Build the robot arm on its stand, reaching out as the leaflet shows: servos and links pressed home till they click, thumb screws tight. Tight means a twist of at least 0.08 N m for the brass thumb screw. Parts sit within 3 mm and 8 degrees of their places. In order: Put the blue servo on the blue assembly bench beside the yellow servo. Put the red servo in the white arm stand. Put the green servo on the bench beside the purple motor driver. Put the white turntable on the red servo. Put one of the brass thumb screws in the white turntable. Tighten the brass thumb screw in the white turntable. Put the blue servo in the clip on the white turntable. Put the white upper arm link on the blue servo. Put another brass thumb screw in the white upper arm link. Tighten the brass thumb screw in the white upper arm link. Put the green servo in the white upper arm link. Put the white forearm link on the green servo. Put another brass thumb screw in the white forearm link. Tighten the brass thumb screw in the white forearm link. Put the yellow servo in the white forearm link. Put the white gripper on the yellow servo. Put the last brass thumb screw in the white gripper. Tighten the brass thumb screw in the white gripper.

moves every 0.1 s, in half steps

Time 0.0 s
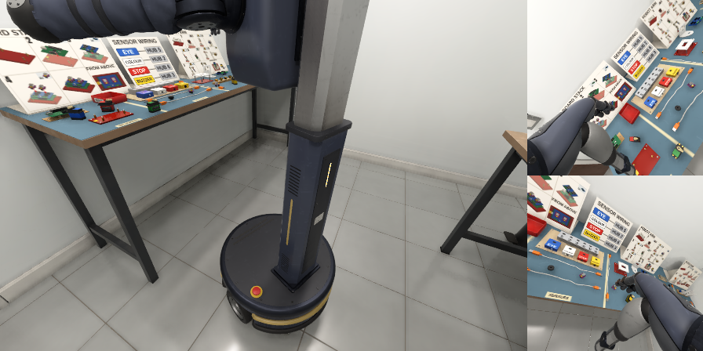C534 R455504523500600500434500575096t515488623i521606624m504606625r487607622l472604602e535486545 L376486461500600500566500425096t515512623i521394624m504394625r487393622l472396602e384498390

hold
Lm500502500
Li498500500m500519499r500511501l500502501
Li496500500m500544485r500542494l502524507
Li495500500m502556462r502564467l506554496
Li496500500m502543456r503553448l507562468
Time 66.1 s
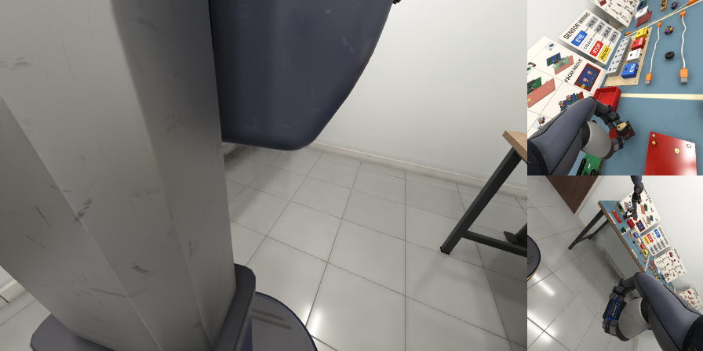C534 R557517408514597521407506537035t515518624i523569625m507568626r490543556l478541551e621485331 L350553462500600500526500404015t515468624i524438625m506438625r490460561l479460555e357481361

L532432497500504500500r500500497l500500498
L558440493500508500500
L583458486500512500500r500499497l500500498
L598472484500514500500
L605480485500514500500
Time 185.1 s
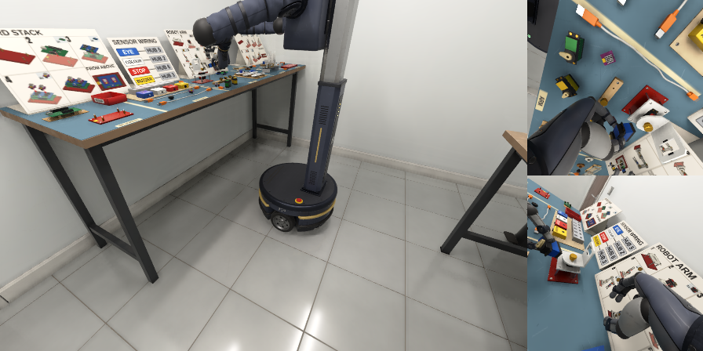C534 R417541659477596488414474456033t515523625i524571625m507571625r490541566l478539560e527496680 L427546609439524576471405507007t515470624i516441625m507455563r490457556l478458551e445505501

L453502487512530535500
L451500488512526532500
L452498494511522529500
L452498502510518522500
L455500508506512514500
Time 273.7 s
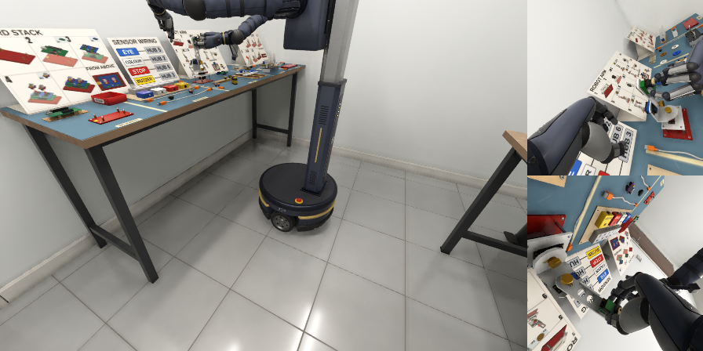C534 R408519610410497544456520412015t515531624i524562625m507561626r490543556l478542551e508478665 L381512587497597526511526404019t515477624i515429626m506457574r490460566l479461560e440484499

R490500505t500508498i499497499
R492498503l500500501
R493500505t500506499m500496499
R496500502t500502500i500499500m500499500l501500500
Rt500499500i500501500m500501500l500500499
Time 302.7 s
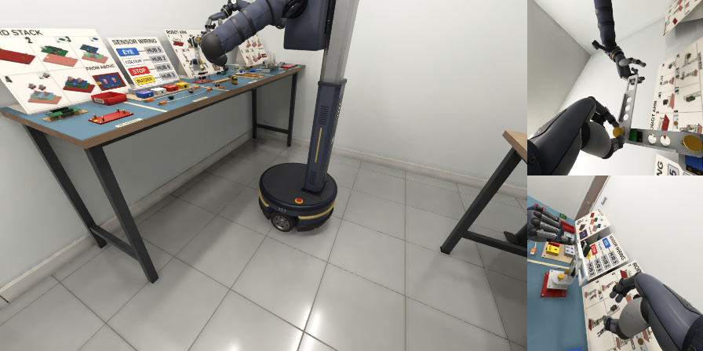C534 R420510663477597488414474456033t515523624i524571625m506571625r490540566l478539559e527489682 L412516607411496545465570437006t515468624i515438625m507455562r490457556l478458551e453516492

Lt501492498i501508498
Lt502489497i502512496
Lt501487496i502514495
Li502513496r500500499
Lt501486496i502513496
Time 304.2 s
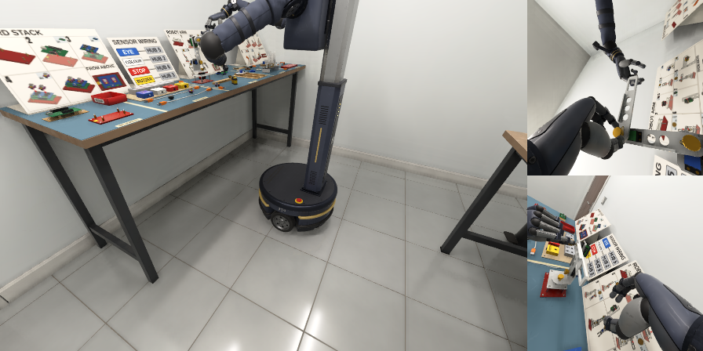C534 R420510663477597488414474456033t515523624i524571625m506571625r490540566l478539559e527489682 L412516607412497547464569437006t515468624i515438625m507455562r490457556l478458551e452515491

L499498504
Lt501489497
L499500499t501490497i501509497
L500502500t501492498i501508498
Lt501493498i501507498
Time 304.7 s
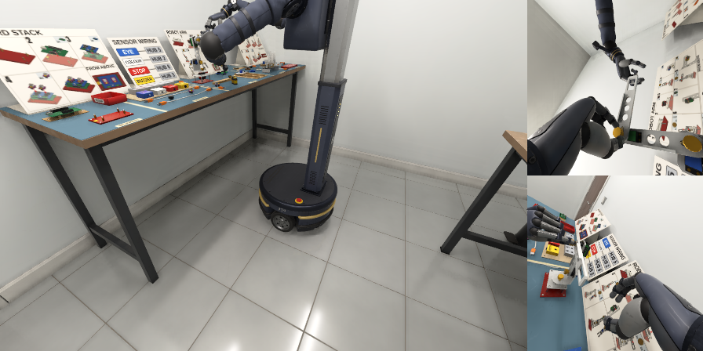C534 R420510663477597488414475456033t515523624i524571625m506571625r490540566l478539559e527489682 L411516608412497547464569437006t515468624i516438625m507455563r490457556l478458551e452515491

Li501506498
Lt501494498
Li500505498r500500501
L500500500t502491498i501508498
Lt502488497i501511497
L499500501496500502500t502486496i502514496r499500500
L499498501464500519500t502487496i502513496e488466484
L497500500428500538500t502490497i502510497r500500499
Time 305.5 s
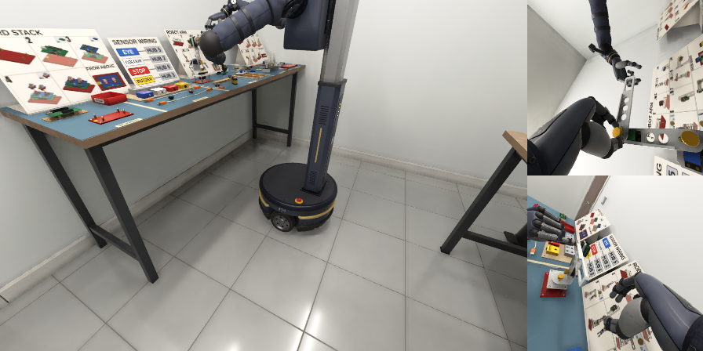C534 R420510663477597488414474456033t515523624i524571625m506571625r490540566l478539559e527489682 L411516608412497547461559430006t515467624i515438625m507455563r490457557l478458551e451512490

L499500499420502544500t502491497i502509497e479426470
L499498499426502541500t501492498i501508498
L499498501431502537500e468396503
L499498501432502536500t500490497i501509497
L497498500434500534500t500490497i501508497e473382530
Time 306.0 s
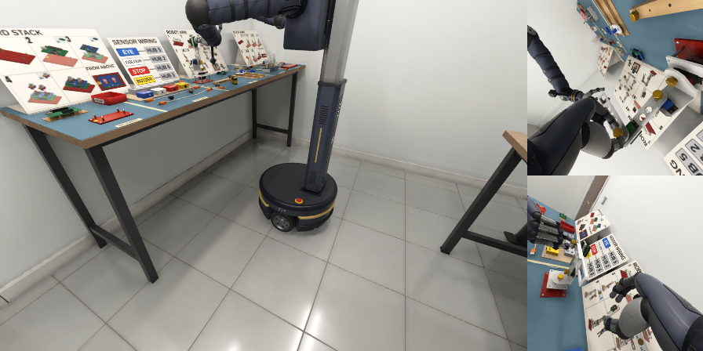C534 R420510663477597488414475456033t515523624i524571625m506571625r490540566l478539559e527489682 L411516608413497550451483414006t516468624i515438625m507455563r490457556l478458551e444486487

Re500500500 L499498501434500534500t500491498i501507498e482396538
L499498501428500538500i501508498e487396550
L500498503421500542500t500488497i502511497e491388573
L500498503413500545500e501378598
L497496503405498552500t499490497i501509497e505406607
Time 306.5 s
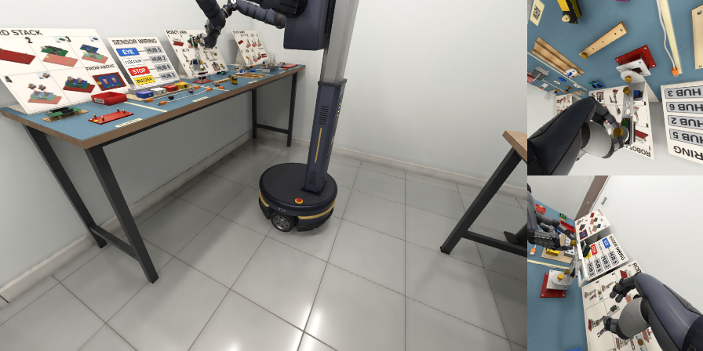C534 R420509663477597488414475456033t515523624i524571625m506571625r490540566l478539559e527489682 L411516608414500552467423445006t516468624i516438625m507455563r490457556l478458551e441457504

L497496503399498555500t499492498i501508498e509446613
L502498504397500555500t499493498i501507498e515462624
L500498506397500555500t499494498i501507498e519480631
L500498506398498556500i501506498e518510624
L502498507410498548500t499496499i501504499e511536596
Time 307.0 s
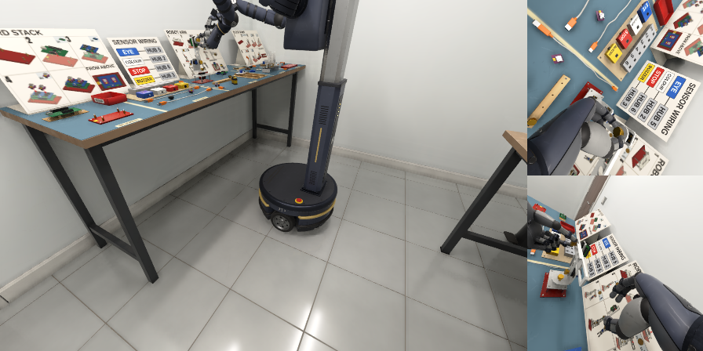C534 R420509663477597488414474456033t515523624i524571625m506571625r490540566l478539559e527489682 L411515608414504550521413544006t516468624i515438625m507455563r490457556l478458551e444449535

L502500507450498528500t500499500i500501500e503538551
L502502504499498501500t500501500i500499500e487536491
L500502500551498473500t500503500i500498500e471540428
L499502499590498454500t500504500i500497500
L500500497601496448500t500504500i500497500
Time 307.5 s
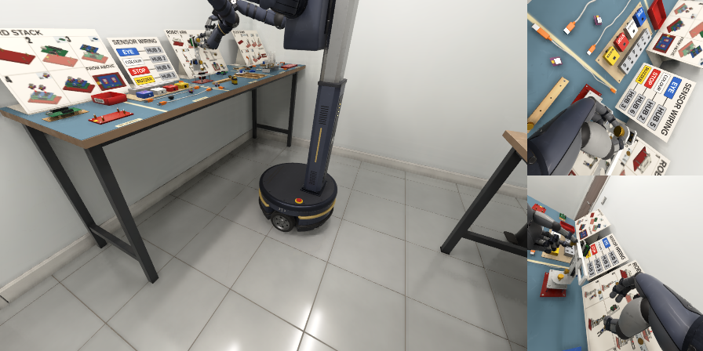C534 R420510664477597488414474456033t515523624i524571625m506571625r490540566l478539559e527489682 L411516608413504549513406532010t516470624i516435625m507455563r490457556l478458551e440459526

L500500497602498447500i500498500
L500500500605498447500t500503500m500501504r500501504l500500502
R500500500 L501500499603498445500t499502500m500502507l501502505
L501500499599498447500m500502508r500503504l500501503
L500500497597498450500m500502504r500501505l501502505
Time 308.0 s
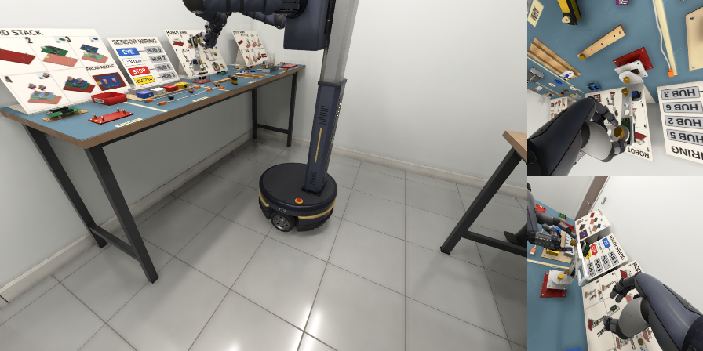C534 R420510663477597488414474456033t515523624i524571625m506571625r490540566l478539559e527489682 L411515608413502549470420449014t516474624i516433625m507457568r490458560l478459554e441481495

R500500500 L501502499586500456500m499501503r500501505l500501504
L500502500575500462500m499500502
L500500500570498464500e550616478
L500502500568498464500m500499502r500500501l500500501e561622493
L503502503568500464500i499500500r500500501e580642510
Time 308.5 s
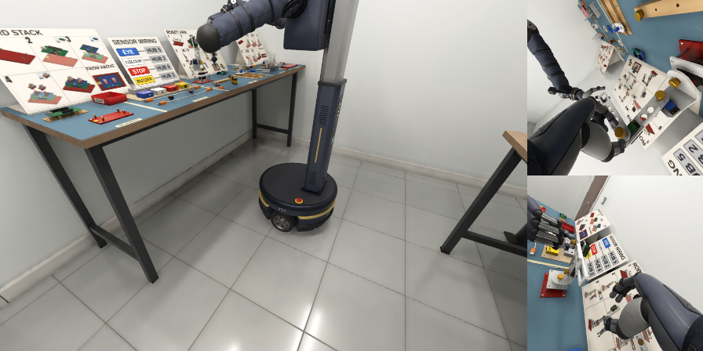C534 R420510663477597488414475456033t515523624i524571625m506571625r490540566l478539559e527489682 L411515608413500548452499413014t515474624i516433625m506458573r490460565l478461559e453512485

L501502501568500464500t500495500i500504500e607660537
L499502499565498464500m500499501
L497504497563496466500t500499500i500505500
L497508497561496466500t501493499i500504499
R503500503 L499510499540496477500t503484495i502513495m500500497r500500498l501500498
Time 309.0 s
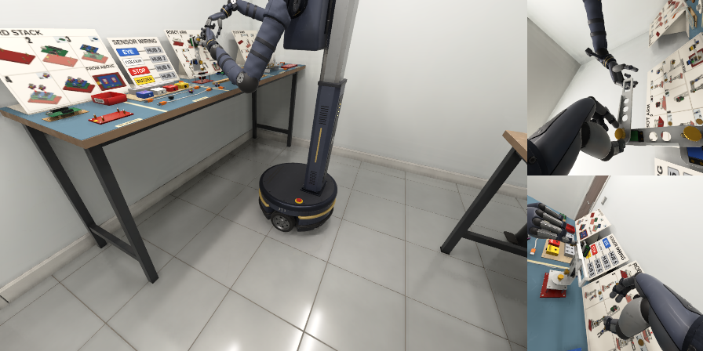C534 R420510663477597488414475456033t515523624i524571625m506571625r490540566l478539559e527489682 L411515608413500549462563432011t514473625i516437625m506456574r490460566l478461559e488551506

L500506497515496489500t504474491i504521491r500500497
Lt503475491i503520492m500500497l501500497
Lt504473490i503521491m500500497r500500497
Lt504475490m500500497r500500497l501500498
Lt503479493i503518493m500500497l500500498
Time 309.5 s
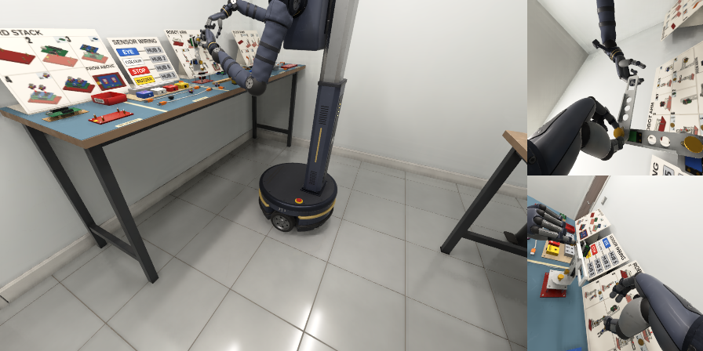C534 R420510663477597488414475456033t515523624i524571625m506571625r490540566l478539559e527489682 L411515608412501548466569436006t514469624i516440624m506456570r490460562l479461556e493553510

Lt503481493i503516493m500500497r500500497l500500498
R500500500 L500500500499500501500t503483494i503514494m500500497l500500498
L501500501478500512500t502485495i502513495m500500497r500499497l500499498
L502498504453502525500m500500497l500499498
L503498503441502533500t503480493i502517494l500499498
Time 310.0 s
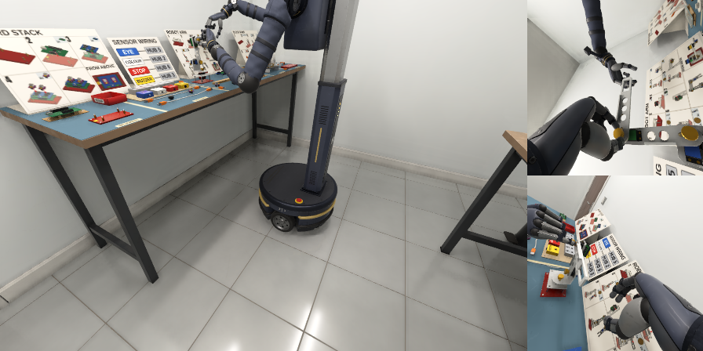C534 R420510663477597488414474456033t515523624i524571625m506571625r490540566l478539559e527489682 L411515608412501548460553425007t514470624i516441623m506456565r491459558l479460553e481546499

L503500500437502534500t503476491i503517493m500499498r499499498e354348408
L500500500434502534500t502474491i503519493l500499499e380342442
L500500500432500536500t501476491r499499499e404348472
L501500499428500538500t501476492r500498499e425360494
R499500499500498500500 L500500497423500541500t500478492i503518492e441380514
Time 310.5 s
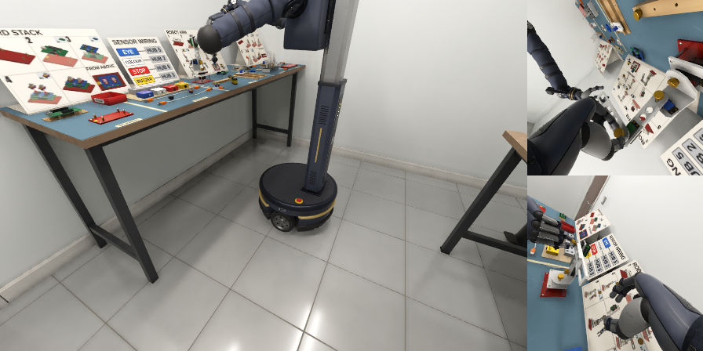C534 R420510663477597488414475456033t515523624i524571625m506571625r490540566l478539559e527489682 L411515608412500547454483413006t516469624i516440624m506455563r490458556l478458551e450506486

L499500499416502542500t499481494i503517494e451388534
L500500500407502546500t499484495i503515495
L501498501401502550500t499486496i502513496
L501498501398502553500t500487496i502512496
L500498503398500553500t499489497i501510496
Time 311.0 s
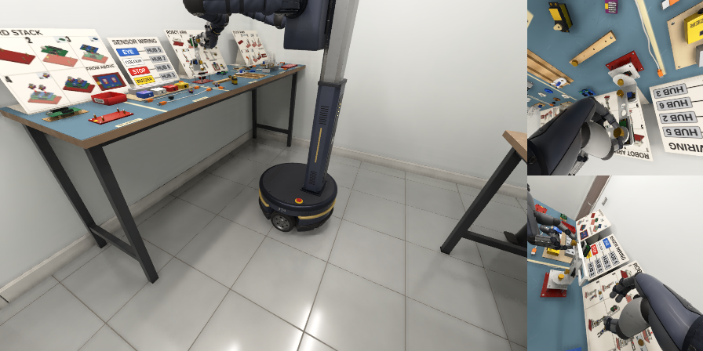C534 R420510663477597488414475456033t515523624i524571625m506571625r490540566l478539559e527489682 L411516607412501548476413457006t515469624i516439625m506455563r490457556l478458551e439478502

L500498503399500555500t499491497i501509497
R501498501 L502500504399500555500
L503500506399500555500t500489497i502510497e517450631
L503498506409500550500t500491498i501508498
L503498506446500530500t500497499i500502499
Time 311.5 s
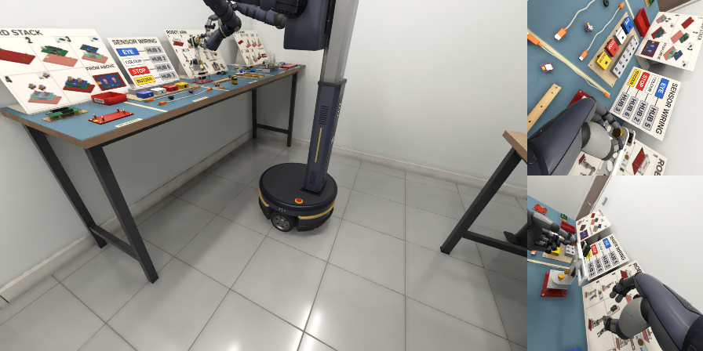C534 R420510663477597488414475456033t515523624i524571625m506571625r490540566l478539559e527489682 L411515607412501548530423556007t514469624i516439625m506455563r490457556l478458551e441463535

R501500499 L503500506494498503500t500501500i500499500
L503502503547498475500t500503500i500498500
L504502501585500453500t500504500i500498500
L501500501601500445500i500498500
L501500501603500445500m500500501
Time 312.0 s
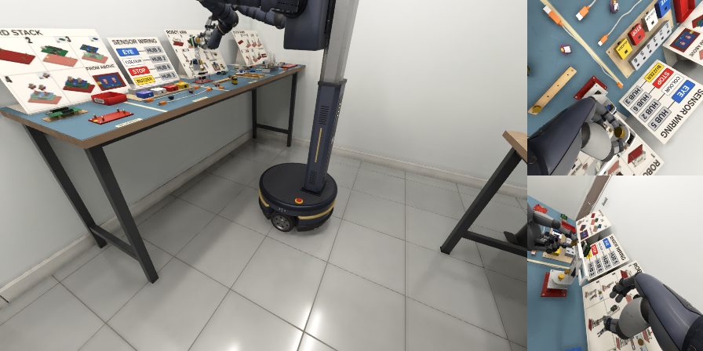C534 R420510663477597488414474456033t515523624i524571625m506571625r490540566l478539559e527489682 L411516608412501547511404524011t515472624i516436625m506455563r490457556l478458551e438469520

L501500501603500445500t500501500i500498500m500502503r500502504l500501501
L501498501603500445500i499498500m500501508l501502505
R500500500 L500498500603500445500m500502505r500502507l500501504
R499500499 L500500497601502448500i500498500m500500506r500500504l500501503
L501500499588502456500m500499505r500500502l500500502
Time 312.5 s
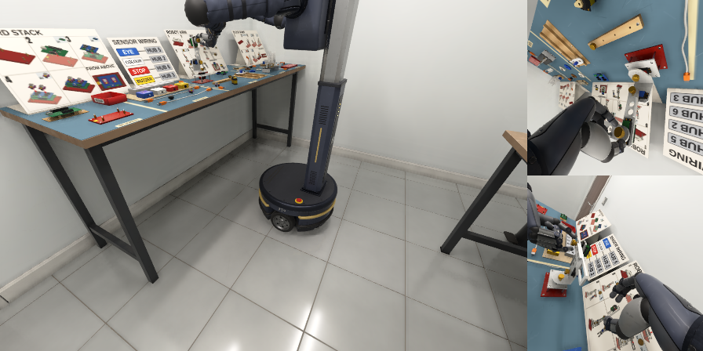C534 R420510663477597488414475456033t515523624i524571625m506571625r490540566l478539559e527489682 L411515608412502547461442429013t515473624i515433625m507457570r490459562l478460555e443491491

L500500500575500462500m500499504r500500502e542596460
L500500503570500464500l500500502e548602476
L503500503570502464500r500500502e565622491
L503502503573502464500m500500501r500500502l500500502e587646511
L500502500573500464500t501496500i500503500r500501502l501501502
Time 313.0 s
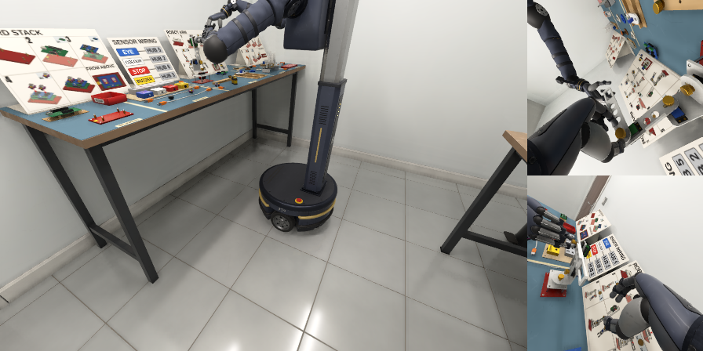C534 R420510663477597488414475456033t515523624i524571625m506571625r490540566l478539559e527489682 L411515608412501548453516413014t514474624i515432625m507457574r490459565l478460558e459522487

L501504499569498463500t501501500
L500504497568496464500
L497506497557496470500t501501500i500503500
L498506496532498483500
R501500501 L500504500501498501500t500501500i500503500
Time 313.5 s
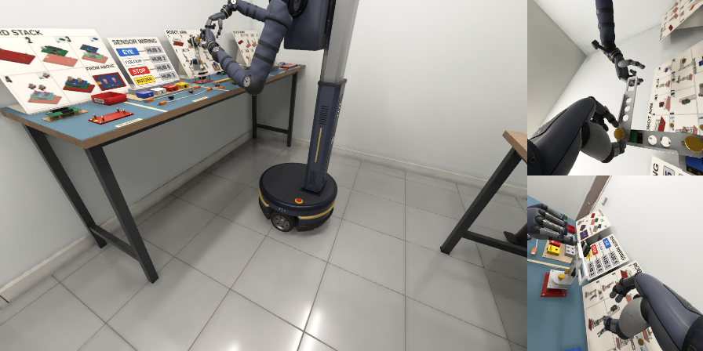C534 R420510664477597488414474456033t515523624i524571625m506571625r490540566l478539559e527489682 L411515608412501548466569436013t515475624i516436625m507457574r490460566l479461559e491552508

L500500503466500520500t500493499i500505499m500500499
L500498503439502534500t500499500i499499500m499500500
R499500499 L499500499431500537500t500496499i500502499e346356396
L500500497428500538500t501482495i503515495m500500498r500499498l500499498e366340427
L501504499425500538500t503469488i506529487m500500497r500500497l501500497e392340459
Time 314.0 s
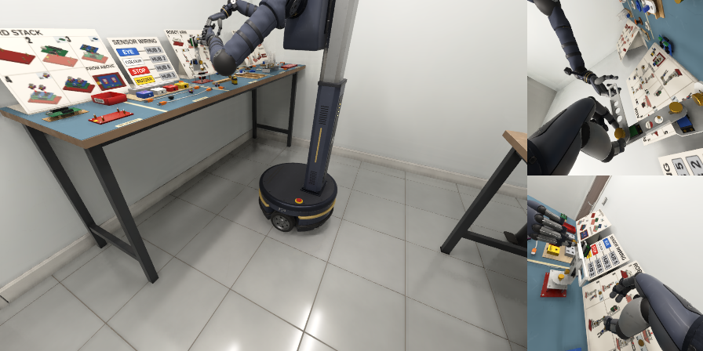C534 R420510663478597488414475456033t515523624i524571625m506571625r490540566l478539559e527489682 L411515608412500547453516413008t516472624i516441624m506457574r490460566l479461559e460525488

L500502497423500541500t504464484i507532483m500500497r500500497l501500497e417356487
L500502497419502542500t503468486i505528485m500500497r500500497l501500497e438380512
R500498497 L500502497414502544500t502470488i505527487m500500497r500500497e448390534
L500502497405502549500t502473489i505525488m500500497r500500497l500500498
L501500499399502552500t502476491i504522490m500500497r500500497l500500498
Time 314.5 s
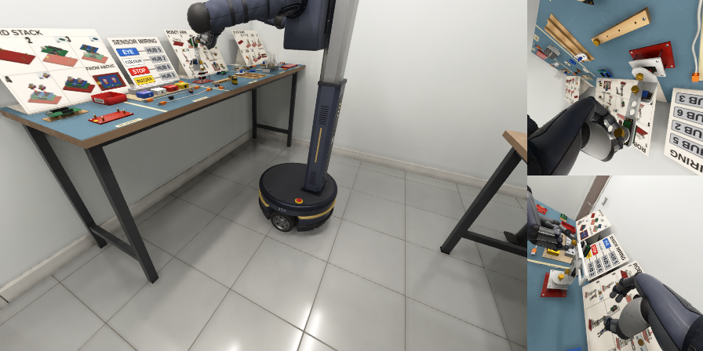C534 R420510663477597488414475456033t515523624i524571625m506571625r490540566l478539559e527489682 L411516608412500547465432436005t515469623i516441624m506456569r490460561l479461555e443491493

L500500500398500553500t502481494i503519492m500500497l500500498
R500500500 L500498500398500553500t502485495i503516494m500500497r500499497l500499498
L501498501398500553500t501487496i502513495m500500497
L501496501399500555500t502489497i502511496m500500497l500499499
R501500501 L503498503399500555500t501489497m500499498r499499499l500499499e513448625
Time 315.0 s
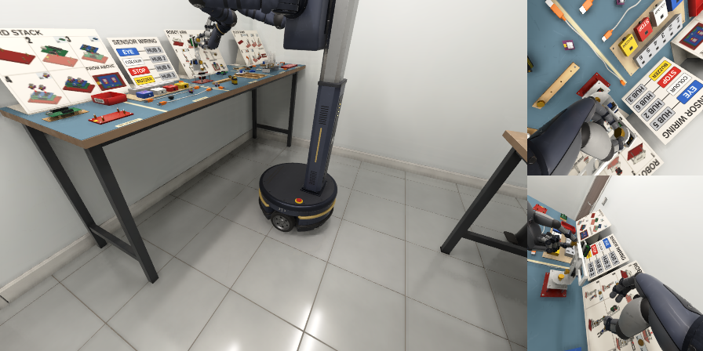C534 R420510663478597488414475456033t515523624i524571625m506571625r490540566l478539559e527489682 L411516608412501548513404526006t515470623i516441624m506456564r491459557l479460552e438472522

L503498506413500548500t501493498i501508497r500499499
L503496506453498528500t500498500i500502500m500500501r500500501l500501500
L503498503488498508500t500501500i500499500r500501501l500501501
Lt499503500i500499500
Lt499504500i500498500
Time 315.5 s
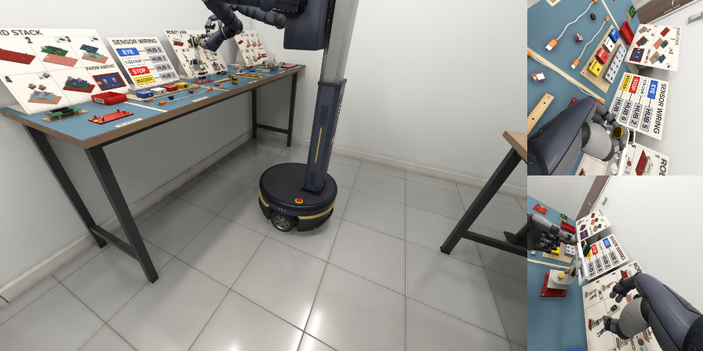C534 R420510663478597488414475456033t515523624i524571625m506571625r490540566l478539559e527489682 L411516608412501547532428562009t516471624i516438625m506456564r490459558l478460552e441466536

hold
Lt500501500
Li500500499
hold
L500500500532500483500
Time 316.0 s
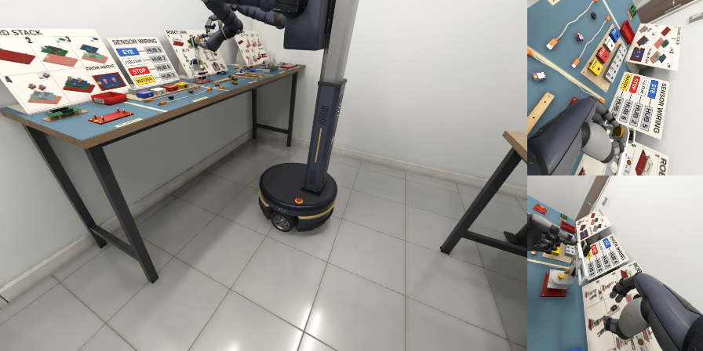C534 R420510663477597488414475456033t515523624i524571625m506571625r490540566l478539559e527489682 L411516608412501547532428561012t515473624i516436624m506456564r490460558l478460552e441467537

L500500500573500461500
L500500497595500448500e485532392
L501498496601500445500i500499500m500500502r500500501l501500501
R498498496 L501498496602500444500t500501501i500498501m500501505r500500503
L500498497602500444500i500497501m500500504r500500503l500499504
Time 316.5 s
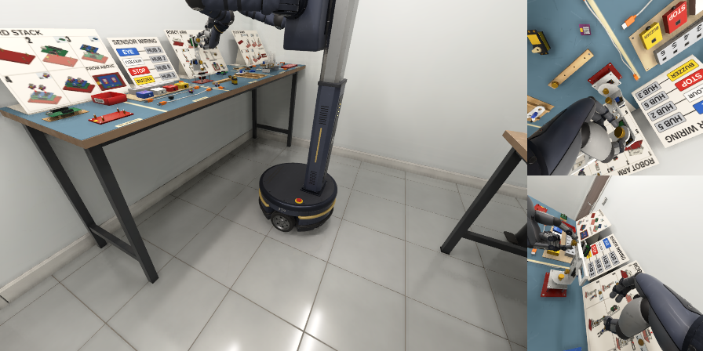C534 R420510663477597488414475456033t515523624i524571625m506571625r490540566l478539559e527489682 L411516608412502547489402483012t515473624i516435624m506456566r490460559l479460553e438477509

L499498499602500447500l500500504
L500498500602500447500m500500502r500500502
L501500499592500451500m500500502r500500502
L501502499579502461500m500500502r500500502l500500502e544592451
R501500501 L503502500570502464500m500500502r500500502
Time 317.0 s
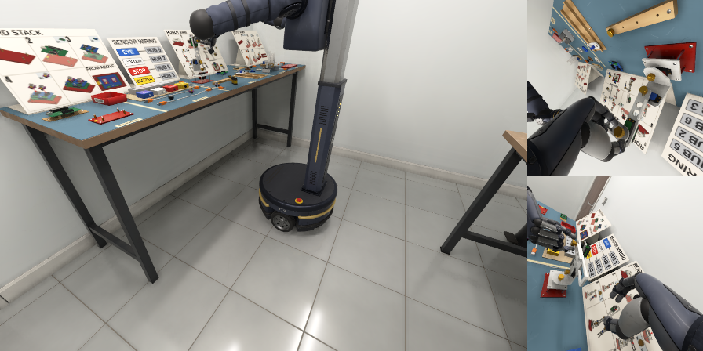C534 R420510663477597488414475456033t515523624i524571625m506571625r490540566l478539559e527489682 L411515608412502547455465418014t515474624i516433625m507457570r490460563l478460557e447501487

L504502501569500465500m500500502r500500502
L503502503569500465500i500499500m500500502r500500502
L499502499569500465500t500498500i500501500m500500503r500500502l501501501
L499500499573498461500t500495500i500504500
L500502500580498456500
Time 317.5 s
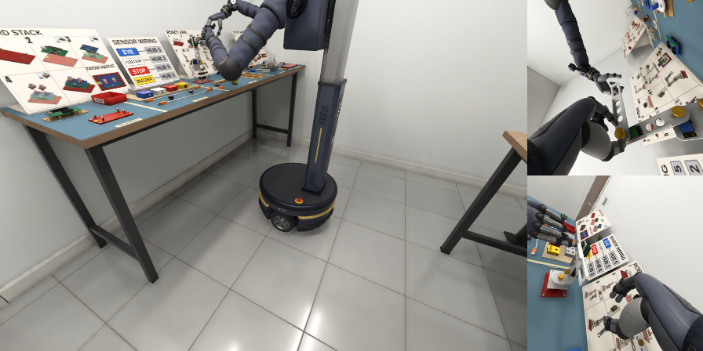C534 R420510663478597488414475456033t515523624i524571625m506571625r490540566l478539559e527489682 L411515608413502549456539419013t515473625i516434625m507457574r490460566l479461559e472538493

L500504497570496464500t500499500i499504500
L501506496539496481500t501496499i500501500
R501500501 L501502501497498503500t501488497i501510497m500500498r500500498l500500498
L500500506455500526500t502480494i503516494m500500497r500500497l500500497
L500498503424502542500t502478493i503519493m500500497l501500497
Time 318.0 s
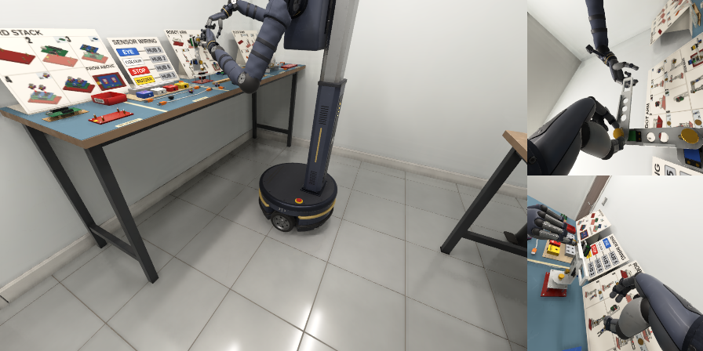C534 R420510663477597488414474456033t515523624i524571625m506571625r490540566l478539559e527489682 L411516608412501548460554426006t515470624i516440624m507457573r490460564l479461558e482547500

L500496500415502547500t502478492i503515494m500500497r500500497l501499497e347346407
L500498500413500548500i502513495m500500497r500500497e374340445
L501498501416500545500t499481493m500500497l500500498e398346478
L501498501420502541500t499482494m500500497r500500497l500500498e418360504
L500498500421502539500m500500497l500500498
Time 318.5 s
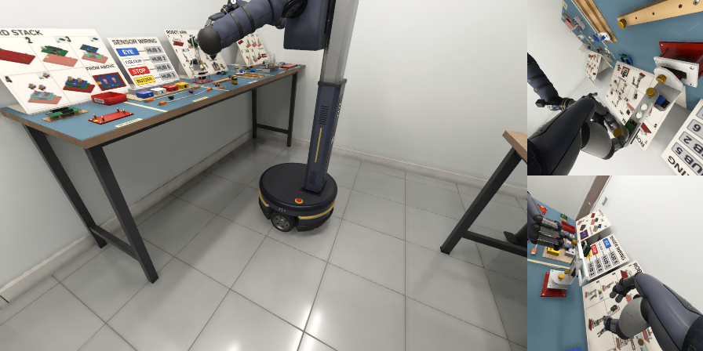C534 R420510663477597488414475456033t515523624i524571625m506571625r490540566l478539559e527489682 L411516608412500547455475414005t518468624i517440624m507457569r490460561l479460555e450507487

L500498503412502544500t498483494i501513495m500500497r500499497l500499498
L500496503403502550500t499484495m500500497l500499498
L503498503398502553500i501513496m500500497
L503498506398502553500t499485496i502513496m500499498r499499498l500499499
L503498506398500553500l500499499
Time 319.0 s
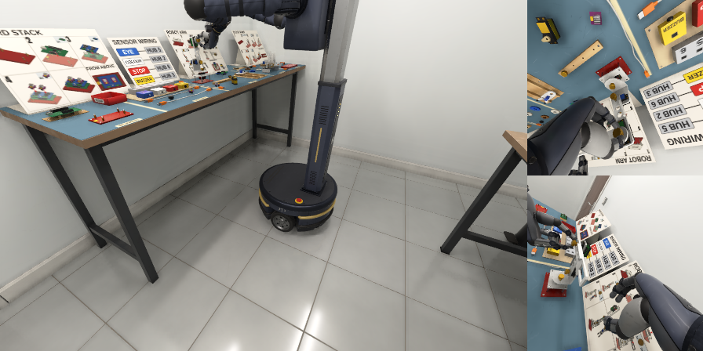C534 R420510663477597488414475456033t515523624i524571625m506571625r490540566l478539559e527489682 L411516607412500548490402483005t516468624i516439625m507456564r490459557l479459552e439482507

L503500506398500553500t499486495i502512496m500499499
L503500506399500555500t499487496i502510497r500498499
L503500506406500550500t499491497i501507498r500499500
L503500506443498530500t500497499i500502499
L503502506489498506500t500501500i500499500m500500501r500501500
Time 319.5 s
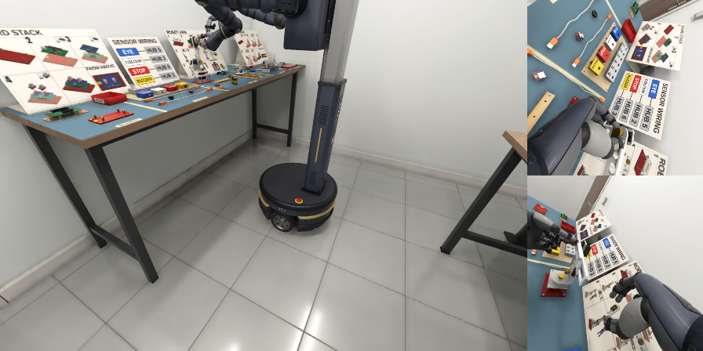C534 R420510664477597488414474456033t515523624i524571625m506571625r490540566l478539559e527489682 L411515607412501547532427561006t516468624i516439625m507455563r490458556l478458551e440471533

L502504504541500478500t500502500i500498500r500501500
L503504503583500453500t500504500i500498500
L501502501599500444500t500504500i500497500
L501500501603500445500t500503500
L501498501602498447500t500503500m500501504r500501504l500501503
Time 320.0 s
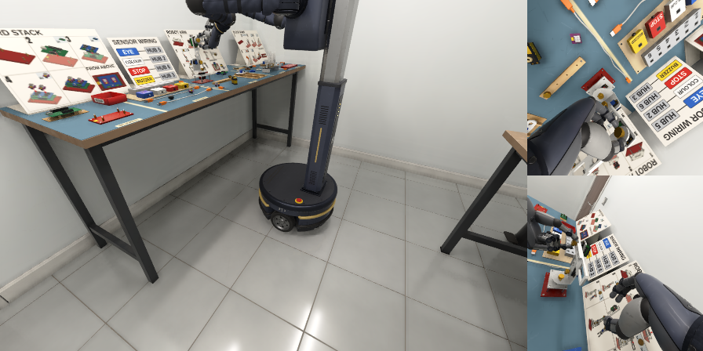C534 R420510663477597488414475456033t515523624i524571625m506571625r490540566l478539559e527489682 L411516608412502547502400506012t516472624i516435625m507455564r490459556l478458551e438481512

L501498501602500447500t499502500m500501507
R500500500 L500498500603500445500i499499500m500501507r500501507l501502506
R499500499 L500498497602500447500i499499500m499500503
L501500499591502453500m499500502r500500504l500500503
L501502501580502459500i500499500m500500502r500500502l500500502e549592461
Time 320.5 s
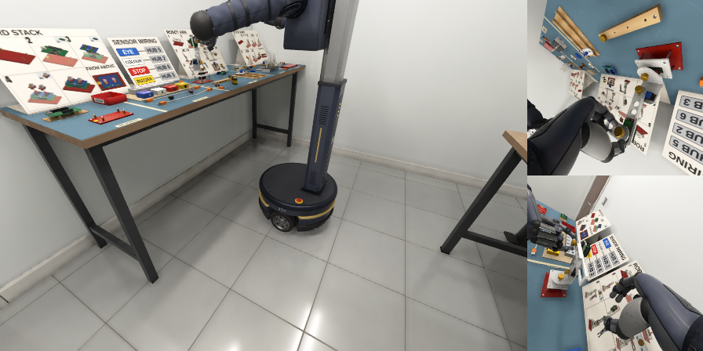C534 R420510663478597488414475456033t515523624i524571625m506571625r490540566l478539559e527489682 L411515608412502547457456421015t515474624i515433625m506457570r490460564l479460557e447502488

L500500503576500461500m500500502r500500502l500500502
L503500503580500459500m500500502e579634502
L503500503584500458500t500498500i500501500m500500502e608656530
L501504501583500456500t500495500i500504500r500500501
L500506497583498456500t500500501
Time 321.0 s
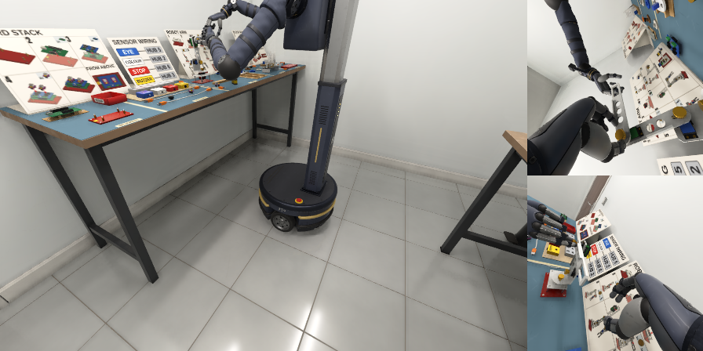C534 R420510663478597488414475456033t515523624i524571625m506571625r490540566l478539559e527489682 L411515609413502549456539419015t514475624i516434625m506457574r490460566l479460559e471538493

L497504494570496464500t501500500i499503500
L498508496536496481500t501499499
Lt501490498i501506499r500500499
R499500499 L500502500t500498500i500501500r499500500
L500502500t500497500i500501500r499500500
